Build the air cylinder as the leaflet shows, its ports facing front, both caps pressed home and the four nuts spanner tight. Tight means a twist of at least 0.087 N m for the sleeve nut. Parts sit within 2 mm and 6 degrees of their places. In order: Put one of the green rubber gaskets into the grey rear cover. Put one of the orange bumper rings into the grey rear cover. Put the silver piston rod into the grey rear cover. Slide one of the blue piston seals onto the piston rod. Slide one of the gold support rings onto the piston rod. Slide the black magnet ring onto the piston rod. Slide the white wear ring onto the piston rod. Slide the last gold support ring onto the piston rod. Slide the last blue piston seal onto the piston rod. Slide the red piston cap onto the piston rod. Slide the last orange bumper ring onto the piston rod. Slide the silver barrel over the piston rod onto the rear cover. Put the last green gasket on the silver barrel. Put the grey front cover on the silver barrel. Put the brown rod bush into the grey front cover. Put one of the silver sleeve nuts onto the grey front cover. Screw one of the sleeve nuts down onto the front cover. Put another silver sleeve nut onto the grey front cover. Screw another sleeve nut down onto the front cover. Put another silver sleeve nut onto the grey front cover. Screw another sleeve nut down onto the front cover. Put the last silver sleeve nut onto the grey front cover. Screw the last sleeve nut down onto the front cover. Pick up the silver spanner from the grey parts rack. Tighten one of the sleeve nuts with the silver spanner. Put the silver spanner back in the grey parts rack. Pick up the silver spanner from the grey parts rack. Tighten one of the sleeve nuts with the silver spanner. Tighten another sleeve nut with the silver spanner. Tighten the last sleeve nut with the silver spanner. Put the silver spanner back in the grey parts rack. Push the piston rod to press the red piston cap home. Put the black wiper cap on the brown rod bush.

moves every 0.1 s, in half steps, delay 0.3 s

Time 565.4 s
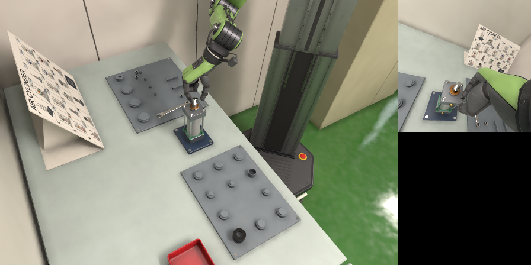C551 R503682430508599493403506478009t515530625i516564625m507543574r490540566e525650512

R503500497508470510500
R501500499505478507500
R501500499502488504500
hold
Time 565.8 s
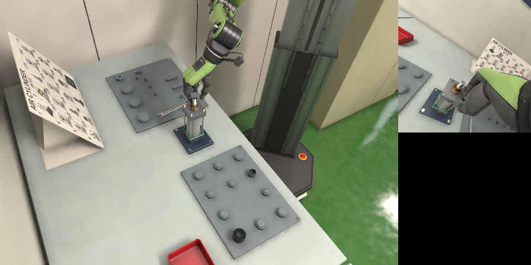C551 R502682430501600501411502455009t515530625i516564625m507543574r490540566e525649514

hold
Rt500505500i500496500
Rt500506500i500495500
Rt500506500i500495500
Rt500506500i501494500
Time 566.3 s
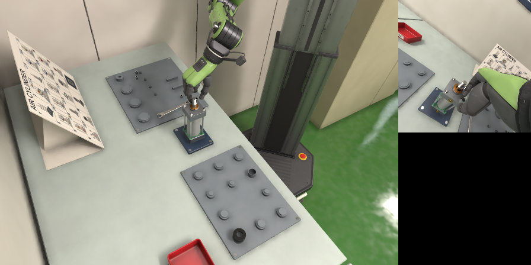C551 R502682430500600502413500450009t515530625i516564626m507543574r490540566e525649514

Rt500506500i501495500
Rt500503499i500498499
Rt501507497i501493497m500500499r500500499
R500500500t501512495i502488495m500500497r500500497
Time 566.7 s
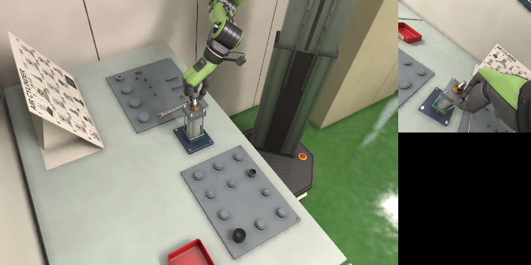C551 R503682430500600502413500450000t515536625i516559626m507543574r490540566e525649514

Rt501515494i502485494
Ri502486495m500500497r500500497
Rm500500497r500500497
Rm500500497
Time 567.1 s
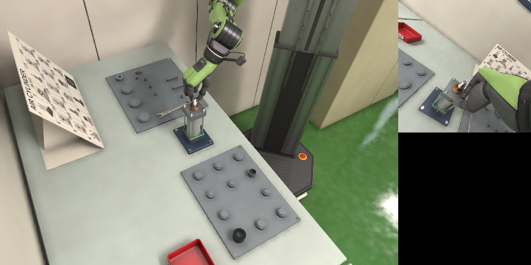C551 R502682430500600502413501451000t515537624i516557625m507544572r490541564e525649515

Rt502514495m500500497r500500497
hold
R500498500500508497500m500500497r500501497
R500500500497518495500
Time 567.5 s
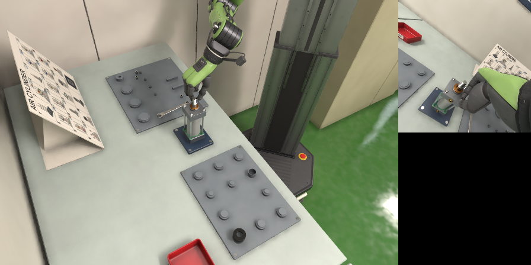C551 R502682430500600502413500450000t515537624i516557625m507544569r490541561e525649515

R499500501494526492500m500500497r500501498
R500500503491532489500
R500500503491536489500
R500500503491538489500m500501498r499501499
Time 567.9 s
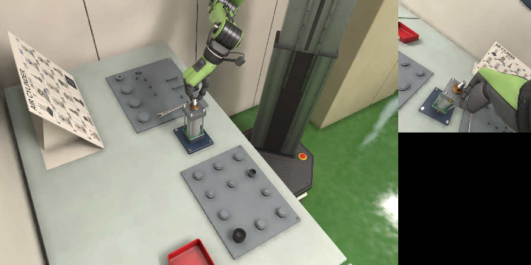C551 R502682430502600500409502458000t515537624i516557625m507544565r490541557e525649513

R500500503491538489500
R500500503491538492500
R500500503491538492500
R502500504491538492500
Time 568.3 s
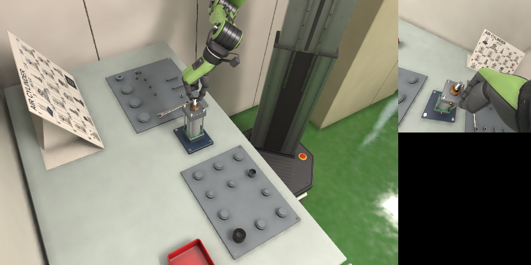C551 R502682430509599492402507482000t515537624i516557625m507545563r490542556e526650511

R502500504491538492500
R503500503491538492500
R503500503493538493500
R503500503493538493500
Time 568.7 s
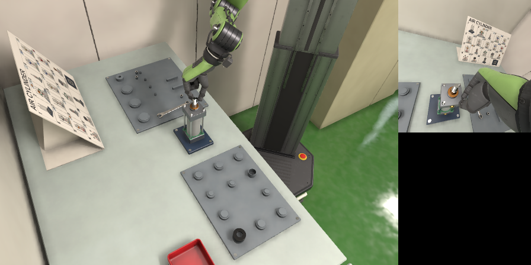C551 R502682430511598483401513506000t515537624i516557625m507545562r489543556e526650509

R503500503493538493500
R504500501493538493500
R504500501494532495500
R504500501496524496500
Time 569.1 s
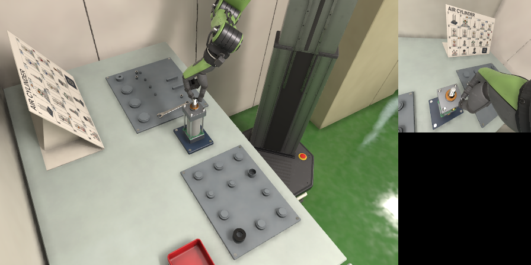C551 R502682430510596473408520535000t515537624i516557625m507545562r489543556e528652505

R503500500499512499500
hold
R503500500500500500500
hold
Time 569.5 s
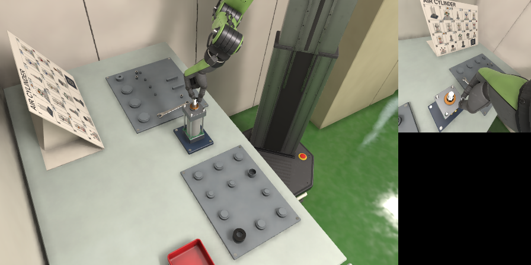C551 R503682430507594467418524552000t515537624i516557625m507545562r489543556e529652503

Rt502512496i502490496
Rt501504499i501497499
Rt500499500i500501500
Rt500498500i499502500
Rt500497500i499503500
Rt500496500i499504500
Rt500495500i500505500m500499505r500498504
Rm500499504r501497506
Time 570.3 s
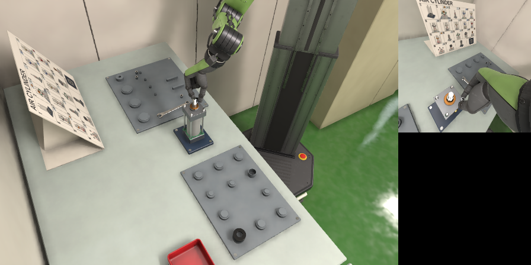C551 R503682430507594467418524553003t515535625i516560625m507545562r489543556e529652503

Ri500501500m500499508r501498507
Rm499500505r500500506
hold
Rm500500502
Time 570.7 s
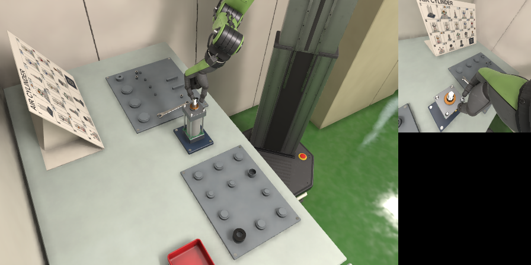C551 R503682430507594467418524553010t515530625i516565625m507544566r490540560e529652503

Rm500500503r500500501
hold
Rm500500502
R500500500500498500500
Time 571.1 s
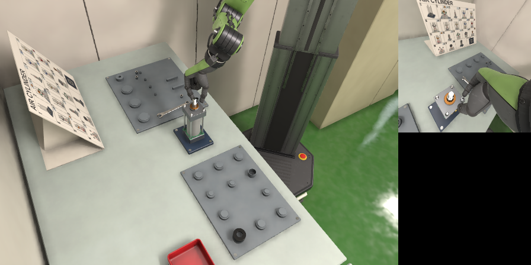C551 R503682430507594467418524553009t515529625i515564625m506544571r490541565e529652503

R500498500501492501500
R500498500503482503500
R499498499504472504500
R499498499506464505500
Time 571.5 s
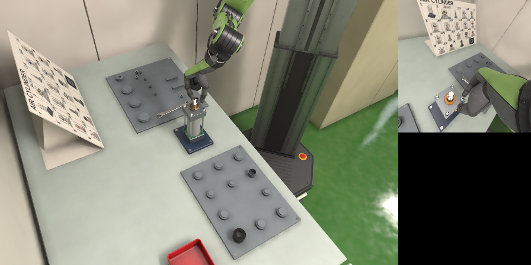C551 R503682430507594468417524551009t515529625i515564625m506543574r490540566e529652503

R499498499507462507500
R501500499507462507500
R500500497507462507500
R500500497509462508500
